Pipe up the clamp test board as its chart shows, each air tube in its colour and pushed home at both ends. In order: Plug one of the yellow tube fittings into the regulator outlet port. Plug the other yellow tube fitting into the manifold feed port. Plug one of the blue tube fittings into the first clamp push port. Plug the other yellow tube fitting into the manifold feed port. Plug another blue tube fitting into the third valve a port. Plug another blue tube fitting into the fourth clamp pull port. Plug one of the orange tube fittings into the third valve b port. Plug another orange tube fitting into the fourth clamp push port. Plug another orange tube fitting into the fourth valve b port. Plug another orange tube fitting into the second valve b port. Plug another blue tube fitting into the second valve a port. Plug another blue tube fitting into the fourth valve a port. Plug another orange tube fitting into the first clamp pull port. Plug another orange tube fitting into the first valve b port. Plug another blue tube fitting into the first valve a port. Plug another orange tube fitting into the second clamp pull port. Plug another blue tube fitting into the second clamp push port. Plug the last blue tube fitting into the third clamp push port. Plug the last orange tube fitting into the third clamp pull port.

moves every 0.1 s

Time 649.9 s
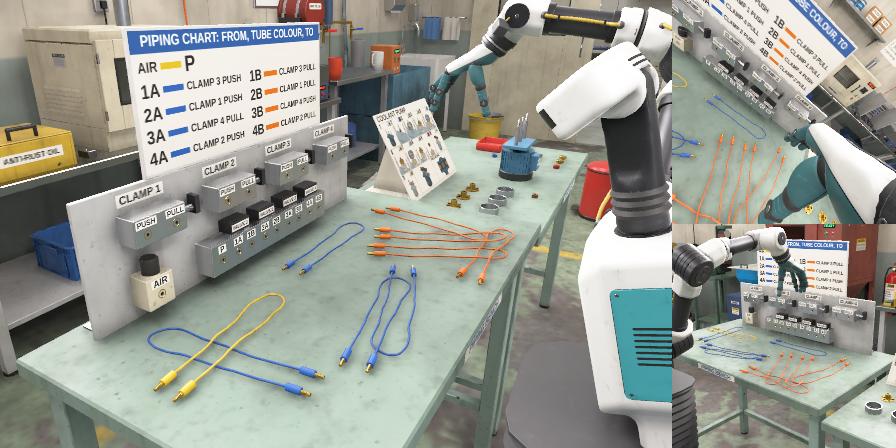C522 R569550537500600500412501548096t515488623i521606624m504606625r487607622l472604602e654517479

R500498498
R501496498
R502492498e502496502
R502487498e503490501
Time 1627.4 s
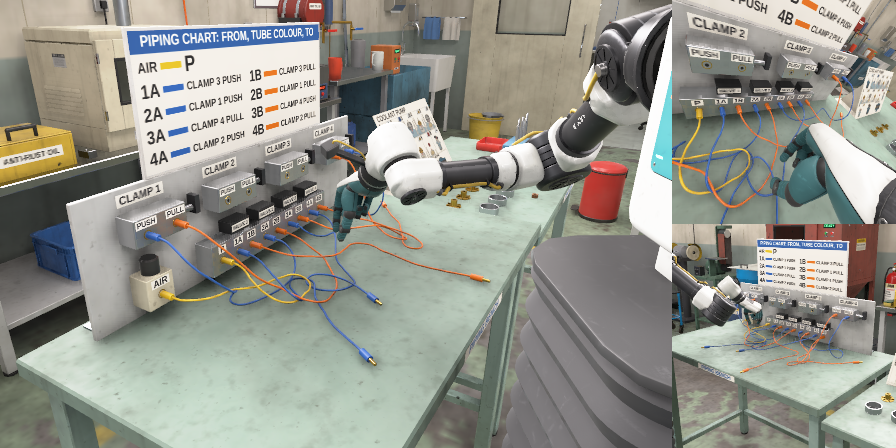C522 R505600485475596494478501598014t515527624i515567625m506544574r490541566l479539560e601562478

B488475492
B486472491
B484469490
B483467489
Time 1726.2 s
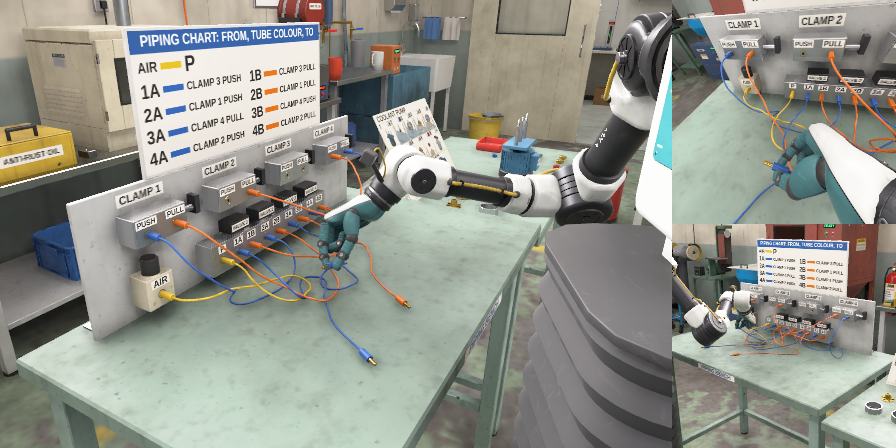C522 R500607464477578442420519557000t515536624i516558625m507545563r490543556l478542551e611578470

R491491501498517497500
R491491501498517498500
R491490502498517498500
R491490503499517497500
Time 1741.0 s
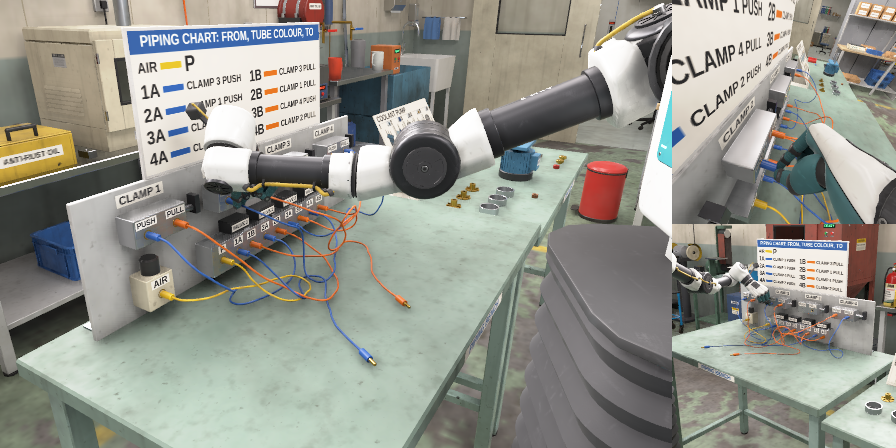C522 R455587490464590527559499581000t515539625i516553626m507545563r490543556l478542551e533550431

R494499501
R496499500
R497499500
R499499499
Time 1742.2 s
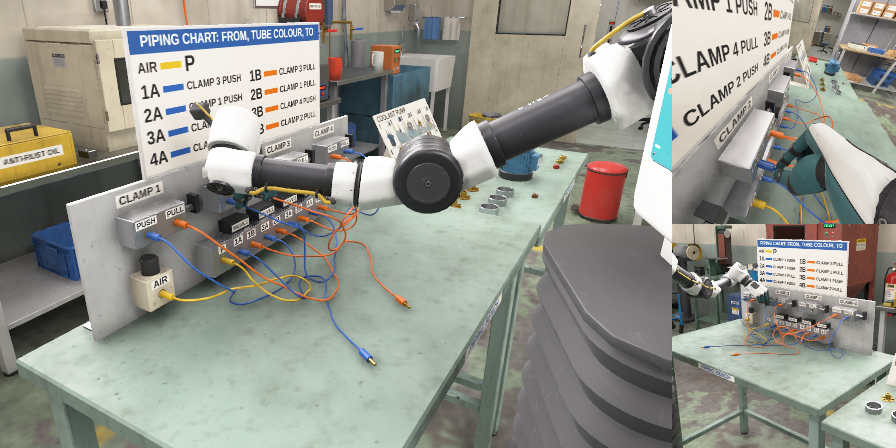C522 R456587489463589527558500581000t515539625i516552626m507545563r490543556l478542551e535555431

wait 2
Rt503526488i505474487m500500501r500500501
Rt502512495i502490495m500499505r500500503l500499501
Rt500494499i499508499m499501507r500498508l501498505
Rt500488500i498514500m499499509r500499506l501498508
Rt500486500i498514499m500499507
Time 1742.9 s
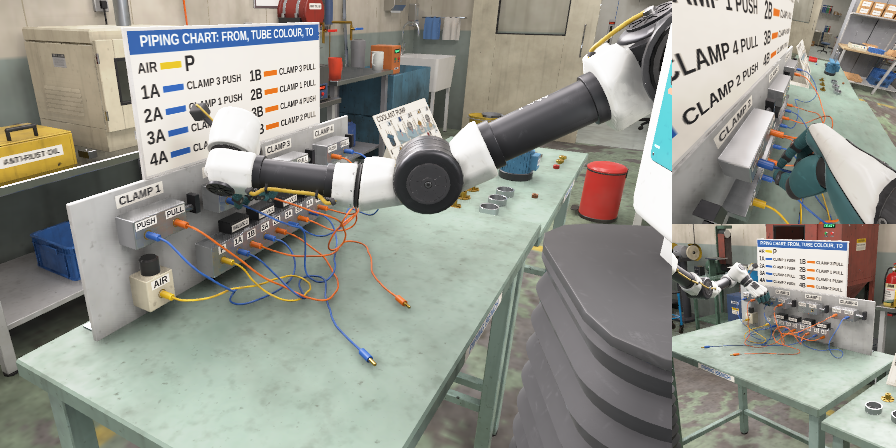C522 R456588489463589527558500581000t516538624i516556625m506545568r490541561l479540554e535555431

Ri499510500r500500502
Rt500497500i500503500r500500502
R501498499l500500501
Rr500500502
R501497499r500499501
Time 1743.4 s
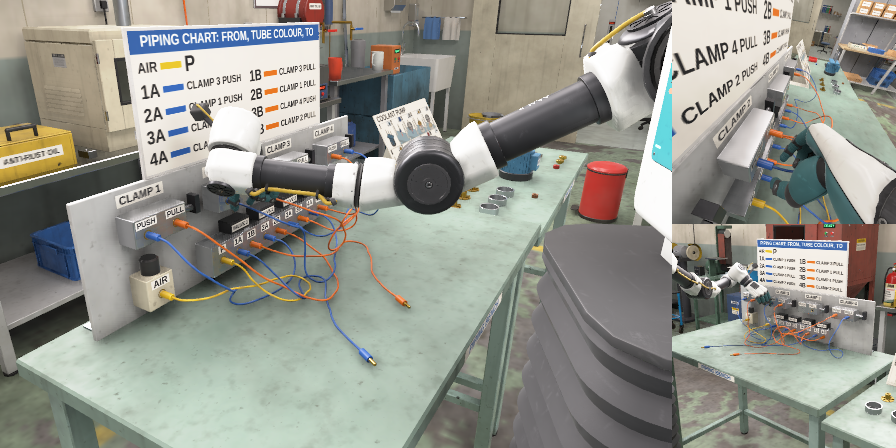C522 R457588489463589527558500581014t515526624i515567625m507544574r490541565l479539560e535555431

R502495498r500499501
R504491497
R509488494
R514484491
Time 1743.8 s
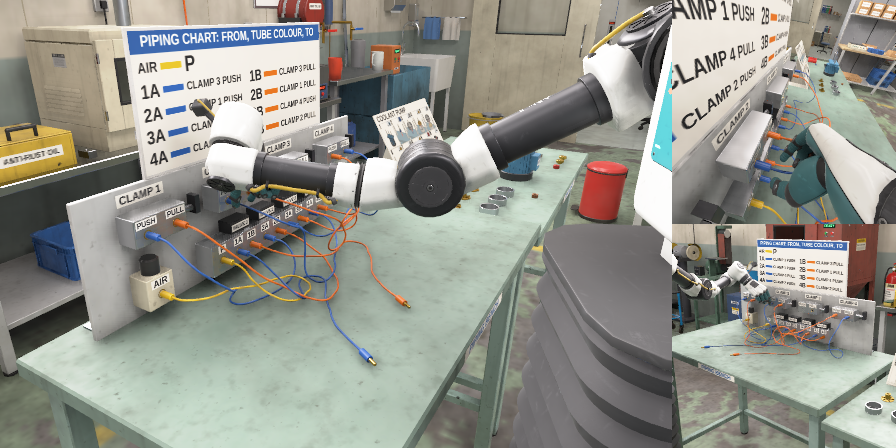C522 R458585488463589527558500581014t515526624i515567625m507544574r490540566l479539560e536556430

R518483488
R522482486
R520486487
R512492492
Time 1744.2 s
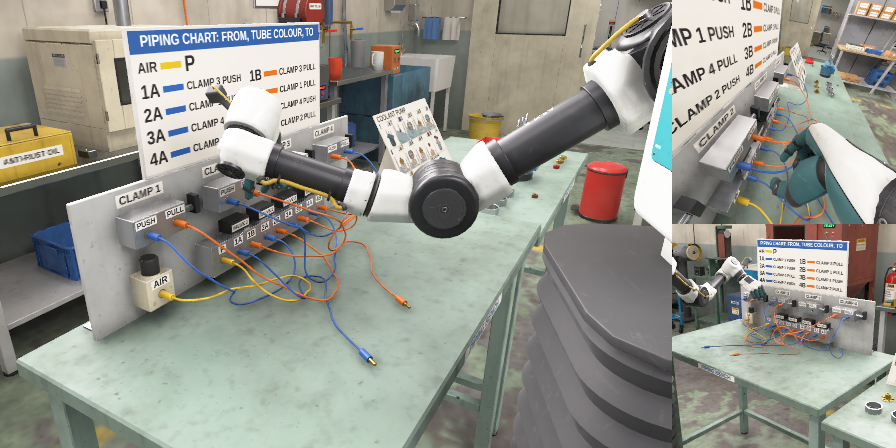C522 R466579483463589527558500581014t515526624i515567625m507544574r490540566l479539560e541564427

hold
hold
hold
R504502494500497500500
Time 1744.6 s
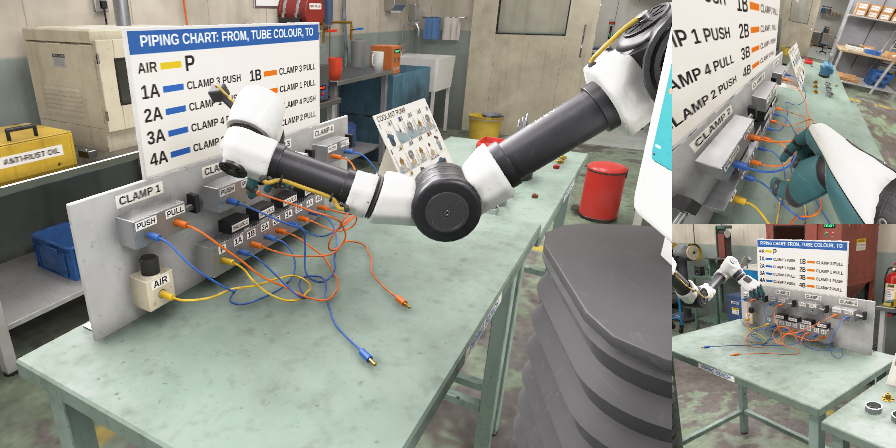C522 R466579483463589527558500581014t515526624i515567625m507544574r490540566l479539560e541564427

R507506488500493501500
R512512483500488501500
R515515481500484500500
R517516483500481500500
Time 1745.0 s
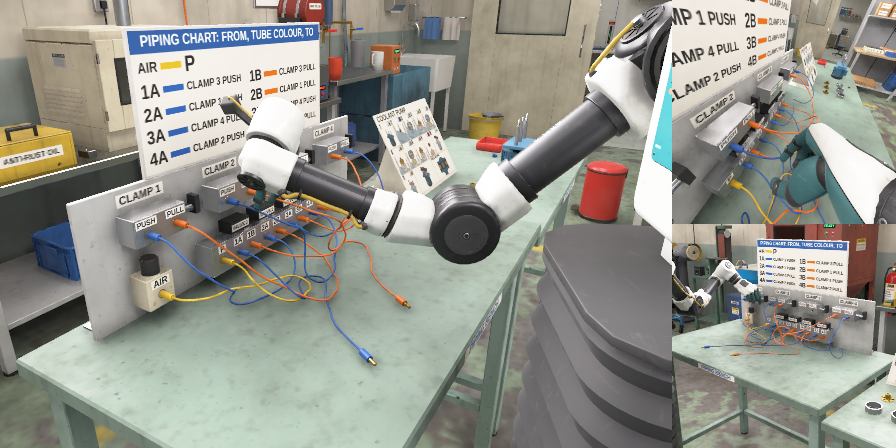C522 R470584477459589520545500589014t515526624i515567625m507544574r490540566l479539560e549573423

R517515486500480500500
R517515489500480500500
R516514491500481500500
R516513492500480500500
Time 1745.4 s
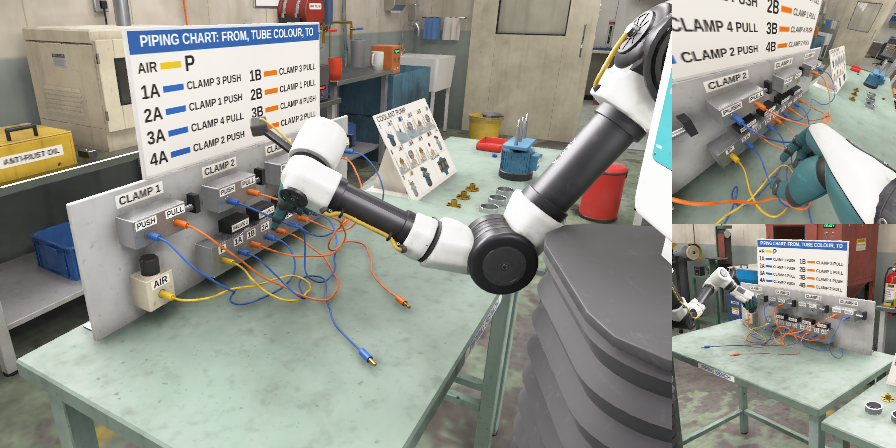C522 R477591472455589508518501598014t515526624i515567625m507544574r490540566l479539560e563583422

R515512492500480500500
R515511493500481500500
R515510494500481501500
R516510494500480501500
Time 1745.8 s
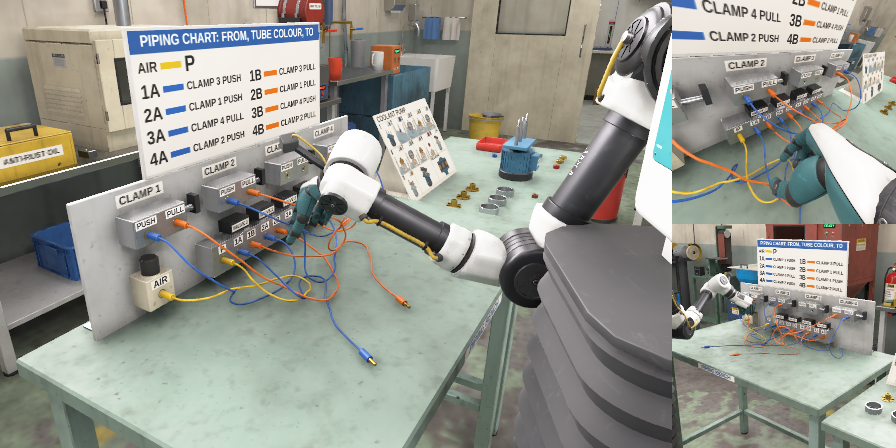C522 R483596469454589495490501600014t515526624i515567625m507544574r490540566l479539560e576589424

R516510494500480500500
R515509494499481500500
R514508494499481500500
R514508493500481500500
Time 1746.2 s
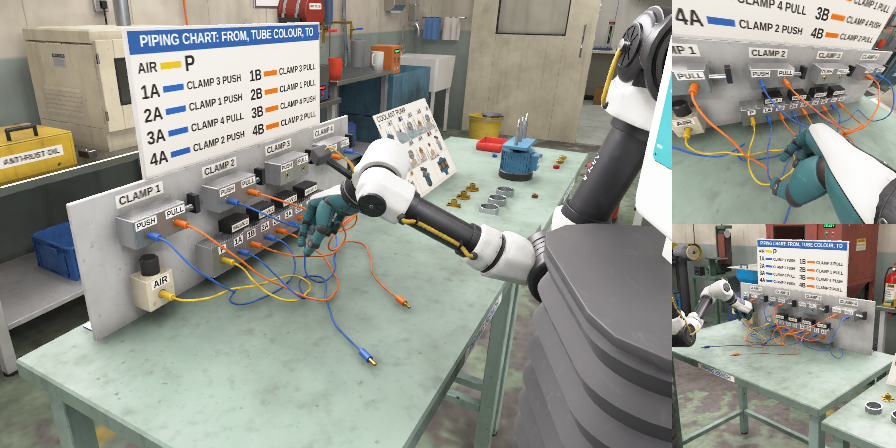C522 R489600466457589482463501593014t515526624i515567625m507544574r490540566l479539560e589592431

R514508493500480500500
R514508493500480500500
R514507493499480500500
R513507492499480500500
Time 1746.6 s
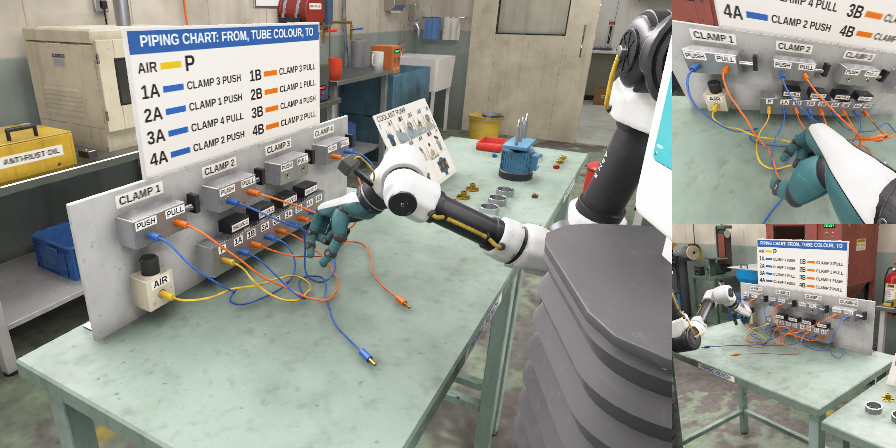C522 R494604464463589472442501581014t515526624i515567625m507544574r490540566l479539560e601592442

R513506492500480501500
R512506491500481501500
R512505491499481500500
R512505490499480500500
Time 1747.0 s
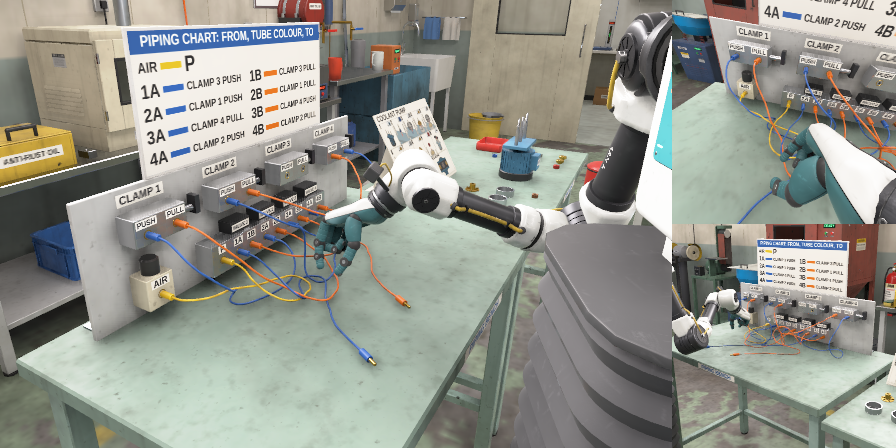C522 R500607460473588462419501559014t515526624i515567625m507544574r490540566l479539560e610588454

R511504489500480500500
R511504488500480500500
R511504487500481500500
R511504486499481500500
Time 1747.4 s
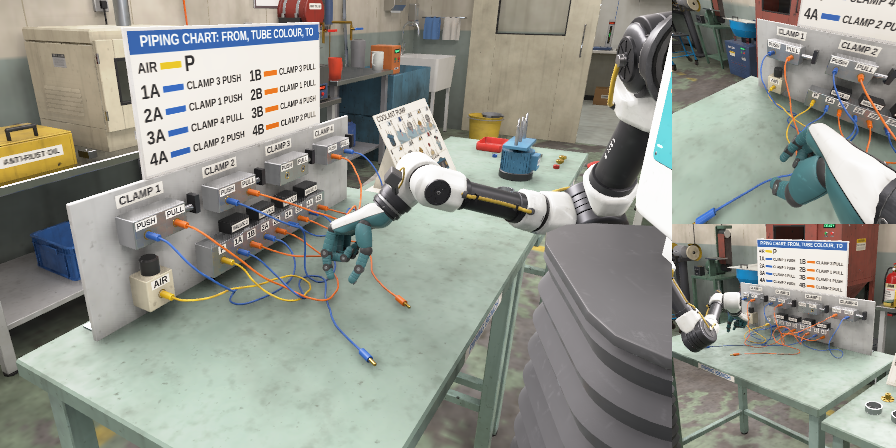C522 R505609455485589456406501534014t515526624i515567625m507544574r490540566l479539560e615582463

R510504484499480500500
R509504483500480500500
R507504482500480500500
R507504481500480500500
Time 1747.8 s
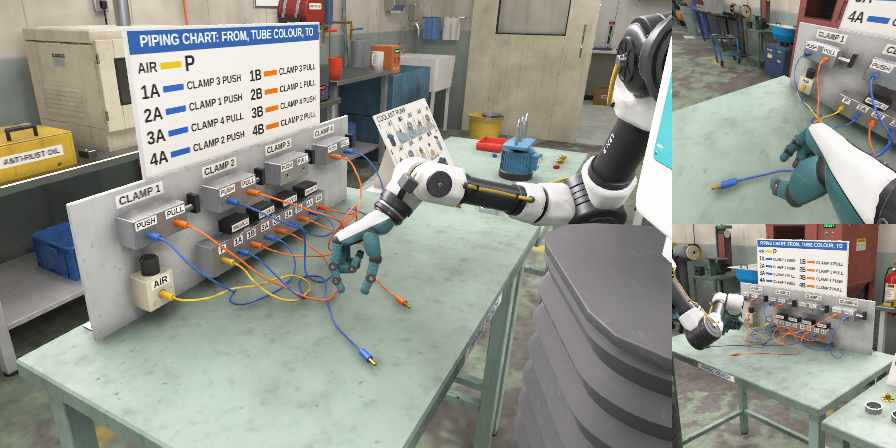C522 R510612448498588453400501507014t515526624i515567625m507544574r490540566l479539560e615580467

R507504480499480500500
R506504478499481500500
R504506476500481500500
R503508475500481500500
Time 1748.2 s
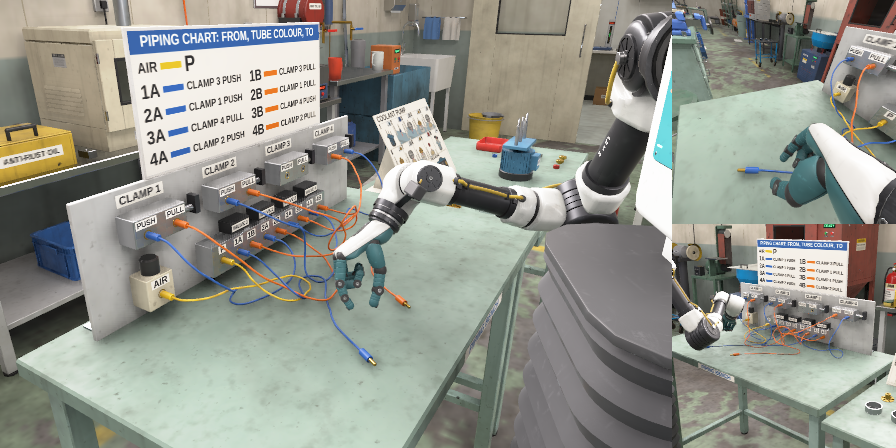C522 R513614440511588454402501479014t515526624i515567625m507544574r490540566l479539560e610583463

R503510475500481500500
R503512476500482500500
R502512478500485500500
R500510482500489500500
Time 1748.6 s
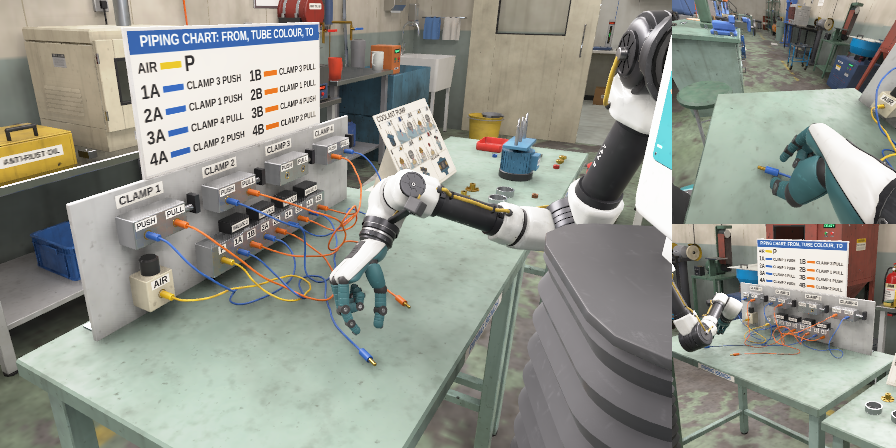C522 R514619430522588458411501455014t515526624i515567625m507544574r490540566l479539560e603588453

R500508486500493500500
hold
R500500497
hold
hold
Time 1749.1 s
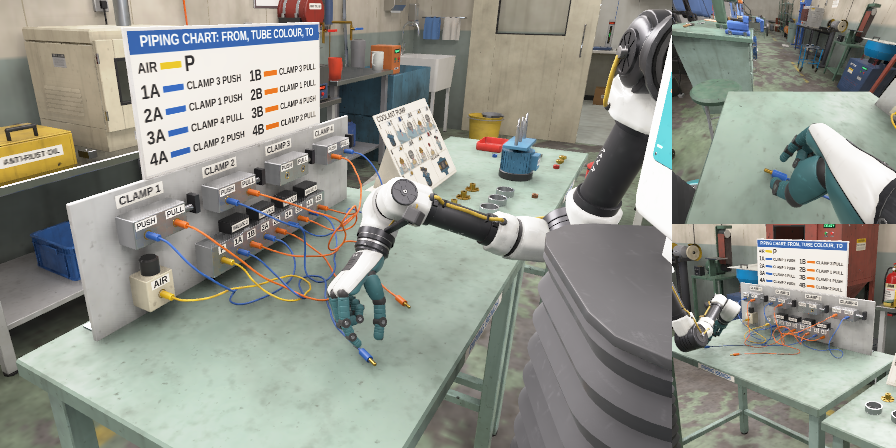C522 R514622427524588459414501450014t515526624i515567625m507544574r490540566l479539560e601590448

hold
R500499499
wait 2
R499503500
R498507501500501500500
R497508502
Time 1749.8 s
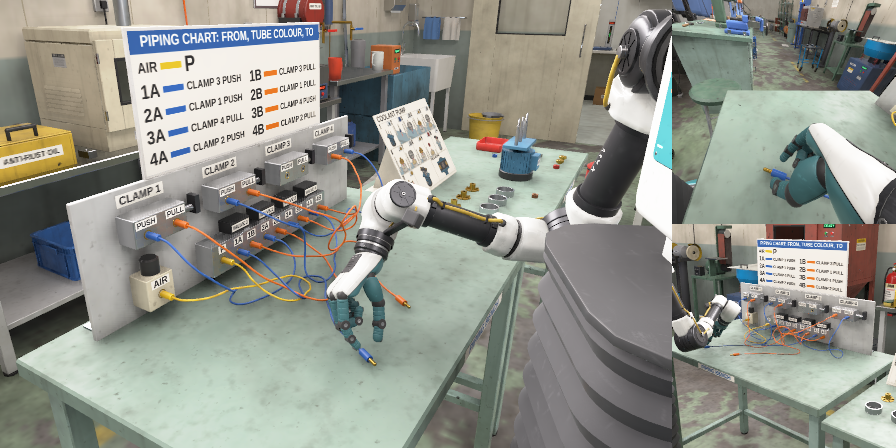C522 R514623427524588459414501450014t515526624i515567625m507544574r490540566l479539560e600590448

R498508502500501500500
R499508501500501500500
R500508500
R500506499
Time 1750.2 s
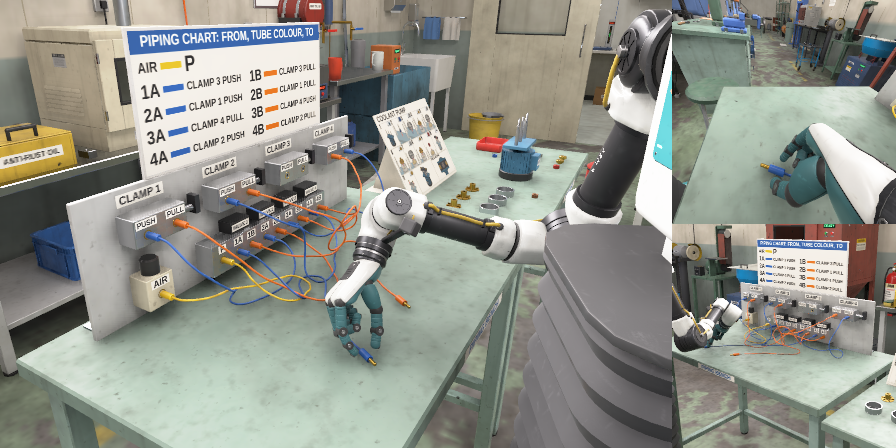C522 R513627428524588458413501451014t515526624i515567625m507544574r490540566l479539560e600590447

R500504499
R500502499
R500501499
hold
hold
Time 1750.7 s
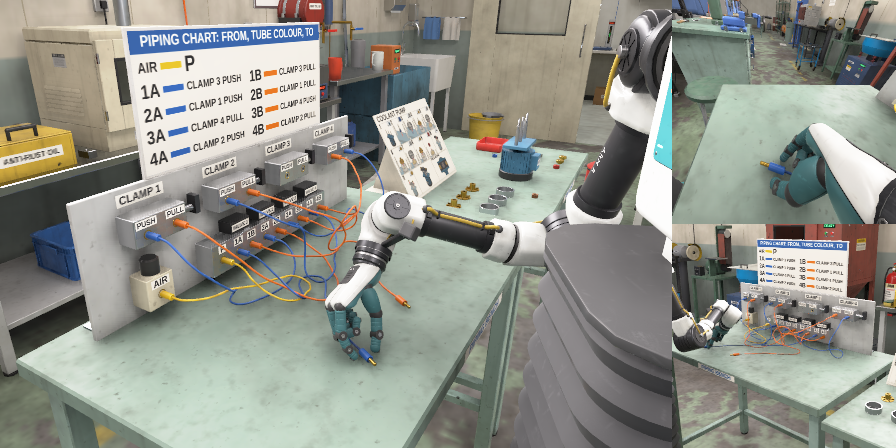C522 R513629428524588459413501451014t516526624i515567625m507544574r490540566l479539560e600590446

Rt500505500i500496500
hold
Ri500495500
Rt499504500i500495500
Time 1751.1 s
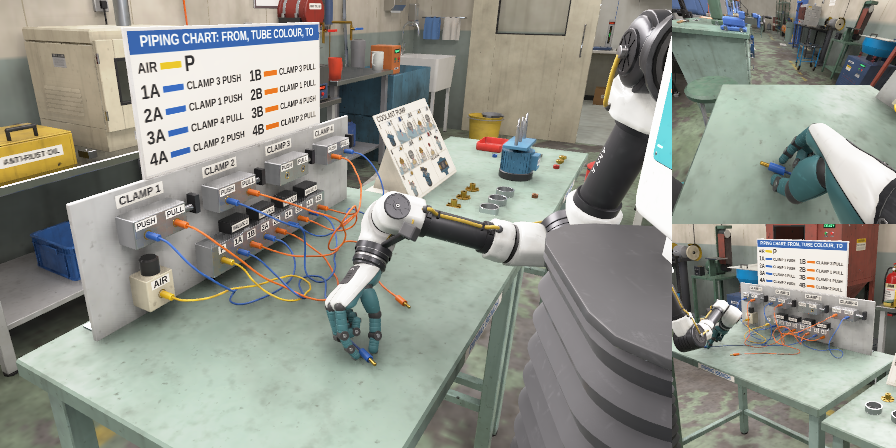C522 R513629428524588459413501451008t516531624i515563625m507544574r490540566l479539560e600590446

Rt499504500i500495500
Rt499504500i500495500
Rt499505500i501495500
Rt499505500i501495500
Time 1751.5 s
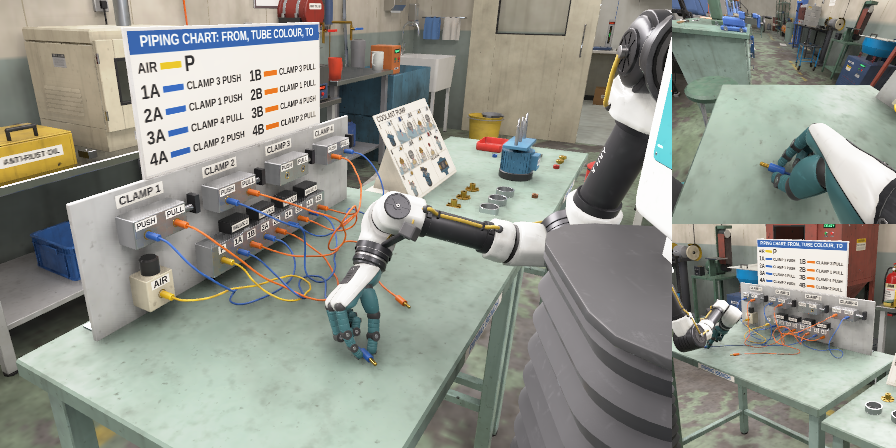C522 R513629428524588459413501451002t516534625i516558626m507544574r490540566l479539560e600590446

Rt499502500i500498500
Rt499505498i500495498l500500499
Rt499509496i501491496m500500497r500500497l500500497
Rt500512495i502488495
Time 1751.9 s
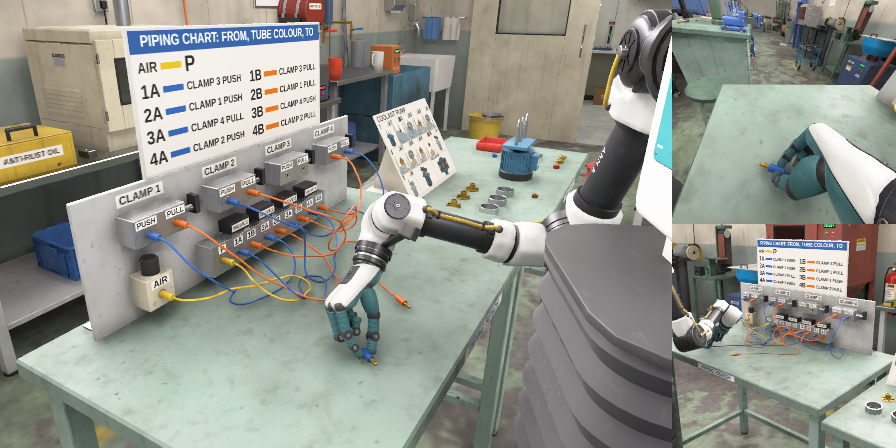C522 R513629428524588459413501451000t516535624i516557625m507544572r490540564l479539558e600590446

R500500499t500512496i502489496m500500497r500500497l501500497
Rt500510497i502491497m500500497r500500497l501501498
Rt499509498i501493498m500500497l501501498
Rt500510497i501491497m500500497r500500497l500500498
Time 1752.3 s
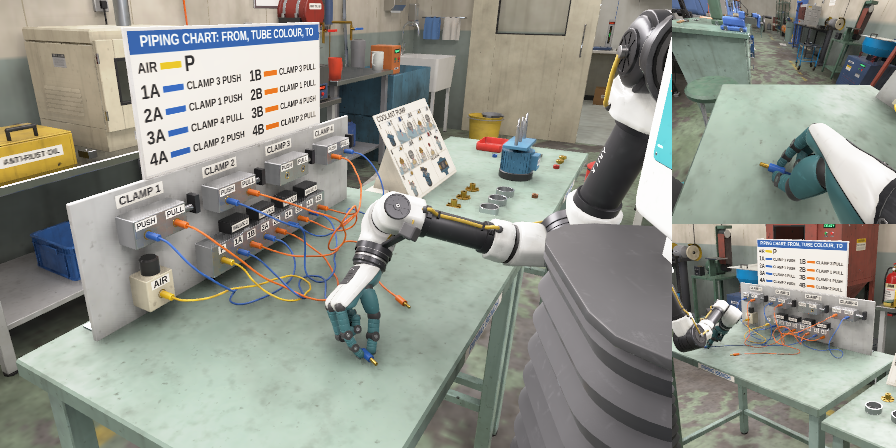C522 R513629428524588459413501451000t516535624i516557625m507544569r490540561l479540555e600590446

Rt500511497i501490497m500500497r500500497l500500498
Rt500512496i502489496m500500497l500500498
R500499499m500500497r500501497l500501498
R500497499m500500497l500501498
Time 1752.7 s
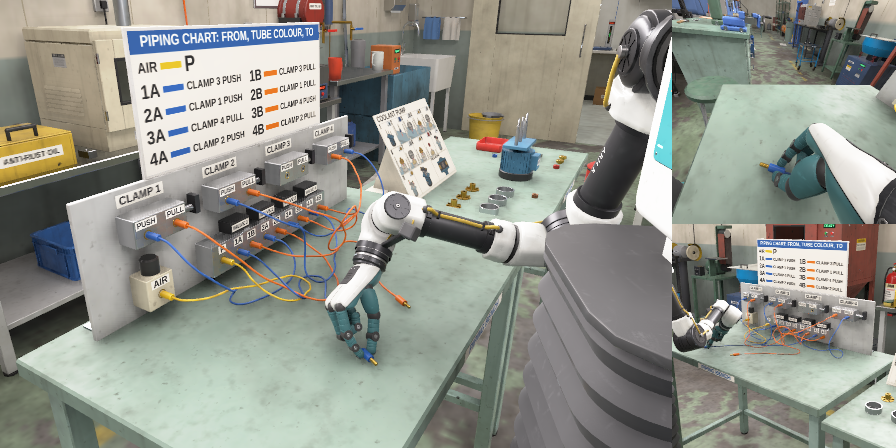C522 R513629428524588459413501451000t516535624i516556625m507544566r490540558l479540553e600590446

R500496499
R500496499t500508498i501493498m500501498r500501499l500501499
R500495499t500505499i500496499m500501500r499502500
R500494499m500500501r500501501l500500501
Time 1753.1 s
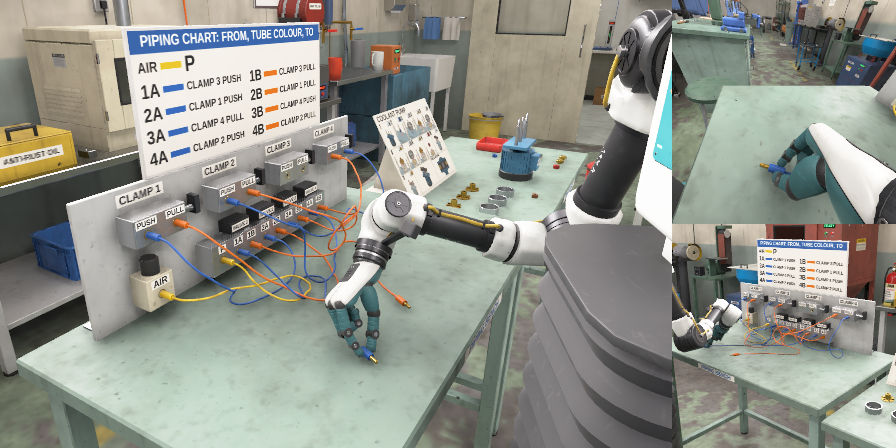C522 R513627428524588459413501451001t516535624i516557626m507545564r490542557l478542551e600590447

R500493499m500499502r500500502l500499502
R500493500t501505498m500499502
R502494503500499500500
R504496508500498500500
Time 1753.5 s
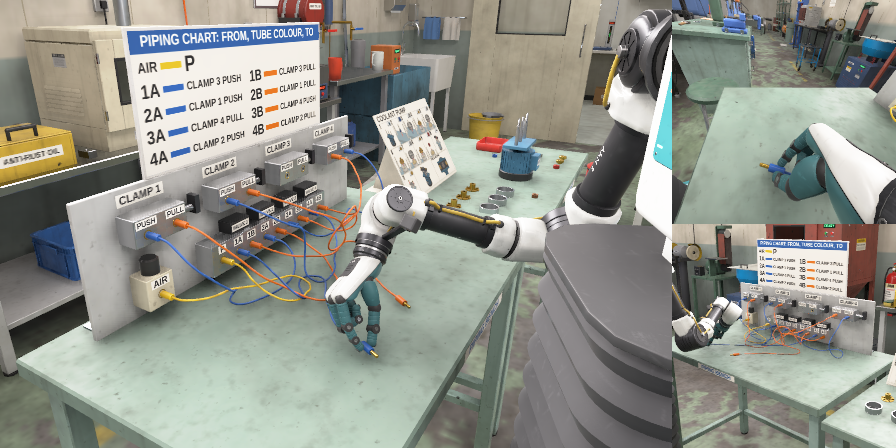C522 R514625429524588459413501450001t516535624i516557626m507544566r490542559l478541553e600590448

R506497513500497500500
R507497516500497500500
R508496518500496500500
R508496519500496500500
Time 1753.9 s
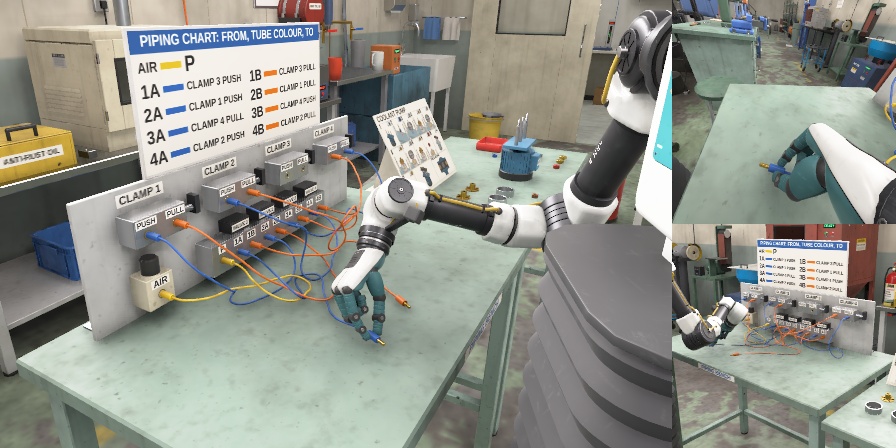C522 R517624436526588460416501446001t516535624i516557626m507544566r490542559l478541553e602587456

R508496519500496500500
R508497519500496500500
R508498518500496500500
R508498518500496500500
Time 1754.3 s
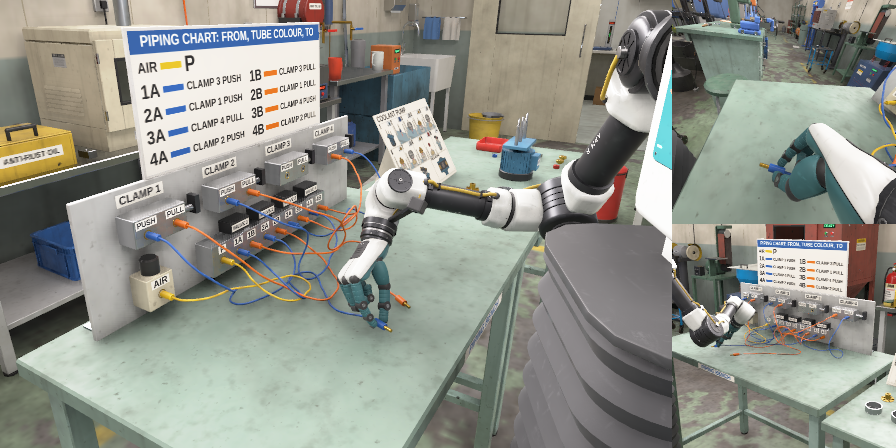C522 R520624443528588461419500442001t516535624i516557626m507544566r490542559l478541553e603582465

R508499519500496500500
R508498519500496500500
R508499519500496500500
R508499519500496500500
